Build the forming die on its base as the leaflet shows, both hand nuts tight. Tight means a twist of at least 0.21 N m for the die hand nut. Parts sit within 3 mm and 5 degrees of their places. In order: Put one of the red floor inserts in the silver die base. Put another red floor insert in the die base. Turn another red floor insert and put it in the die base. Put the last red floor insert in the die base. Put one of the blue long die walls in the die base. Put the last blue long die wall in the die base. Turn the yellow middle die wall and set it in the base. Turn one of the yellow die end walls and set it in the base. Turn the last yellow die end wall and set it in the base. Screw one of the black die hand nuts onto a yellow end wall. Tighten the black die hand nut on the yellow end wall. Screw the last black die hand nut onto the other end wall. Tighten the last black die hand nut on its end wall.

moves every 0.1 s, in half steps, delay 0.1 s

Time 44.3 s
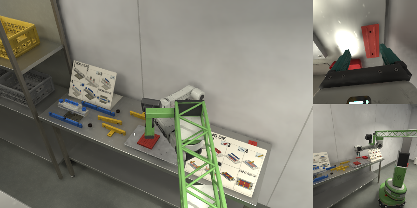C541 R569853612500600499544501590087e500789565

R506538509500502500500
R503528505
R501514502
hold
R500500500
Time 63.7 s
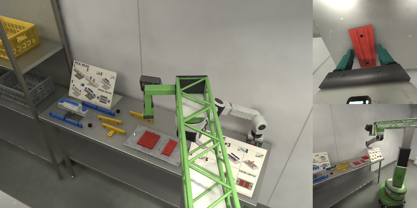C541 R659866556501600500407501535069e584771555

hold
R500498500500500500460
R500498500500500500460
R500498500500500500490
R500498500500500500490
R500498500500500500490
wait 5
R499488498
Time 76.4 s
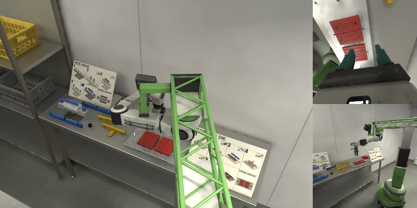C541 R500828587500600499546500589060e448754524

B523542500
B526548500
B528552500
B530556500
B531559499
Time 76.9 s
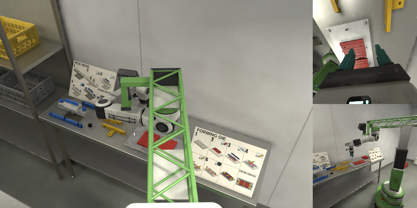C541 R476828600501600499546500589060e425754537

B533561499
B534562500
B533562500
B533562500
B533561500
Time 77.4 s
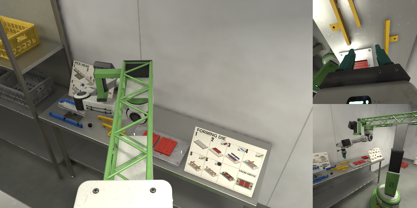C541 R443828618501600499546500589060e392754555

B531559500
B529555500
B528551500
B526547500
B523542500
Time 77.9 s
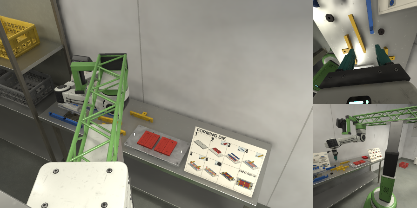C541 R412828634501600499546500589060e361754572

B519536500
B516530500
B512524500
B509517500
B505509500
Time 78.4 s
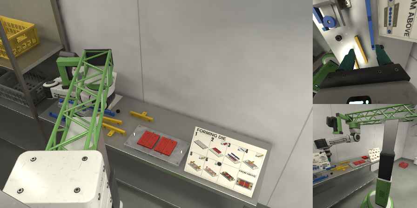C541 R394828645501600499546500589060e342754582

hold
hold
hold
hold
hold
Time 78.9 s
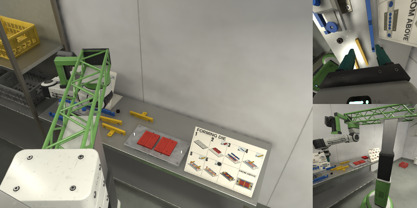C541 R391828646501600499546500589060e340754583

R496508507500500500471
R491516515
R486526524
R480534532
R473544540
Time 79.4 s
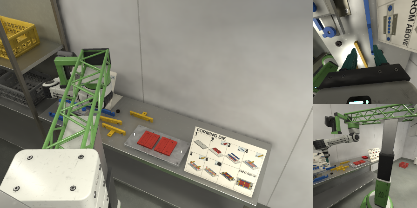C541 R389832649501600499546501589043e341756584

R471552545501500502500
R472562543
R478568535502500501500
R487564520e518530512
R494556510
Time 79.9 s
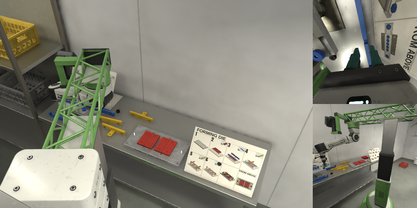C541 R383848660500600499546501589031e346764589

R499542502
R500532500
R502516499
hold
hold
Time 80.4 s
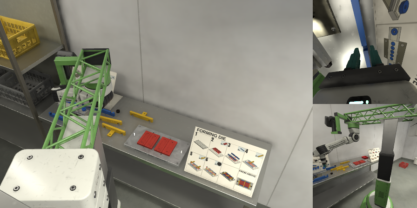C541 R383857660500600500546500589031e349770590

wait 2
R500502500
R498504501
R498508501
R500512500
R500518500
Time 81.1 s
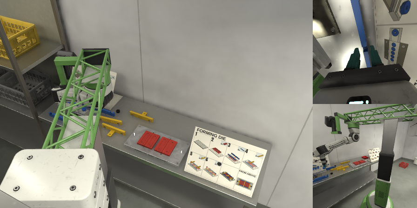C541 R382858661500600500546500589031e349770590

R500520500
R500518500
R500514500
R500510500
R500508500
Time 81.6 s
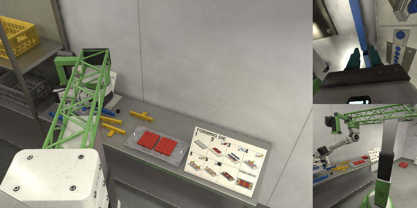C541 R382863661500600500546500589031e351773591

hold
hold
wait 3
R498500501
hold
hold
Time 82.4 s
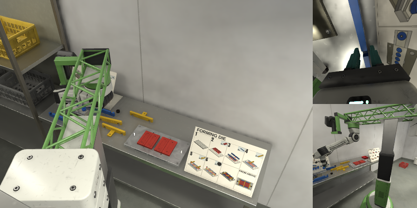C541 R382864661500600500546500589031e351774591

hold
R500500500500500500468
hold
hold
hold
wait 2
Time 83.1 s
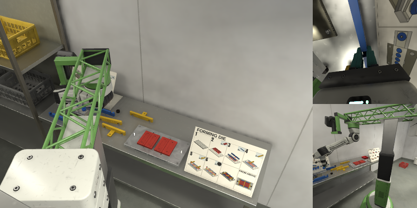C541 R382864661500600500546500589016e351774591

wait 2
R499488498
R499476498
R501460502
R502448501e486468504
R502432499e484460502
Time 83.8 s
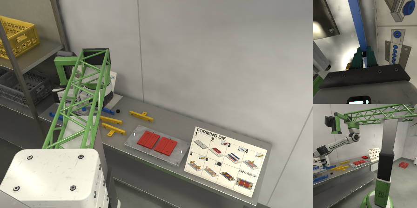C541 R382857661500600500546500589016e349770590

R505426497e483458498
R525434485499500498500e484464496
R546450471
R564468460
R573486456
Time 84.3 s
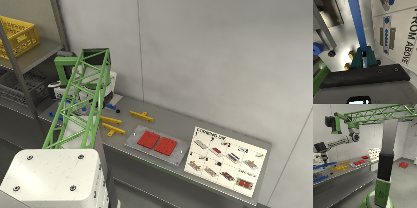C541 R388843657500600500546500589016e346763590

R576498453
R576498453
R576498453e513506517
R576498453
R576496453
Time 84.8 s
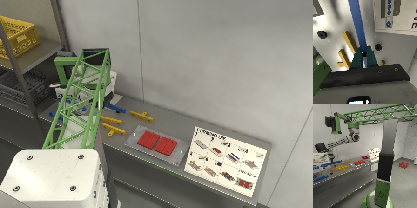C541 R408843644500600500546500589016e347764591

R576496453
R576498453
R576500453
R576498453
R579496454
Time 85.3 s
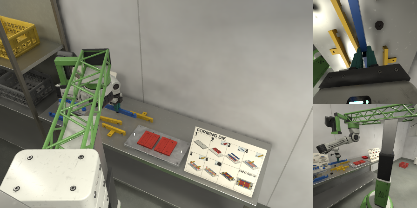C541 R428843632500600500546500589016e353769597

R579498454
R576498453e550520539
R576498453
R576496453
R576498453
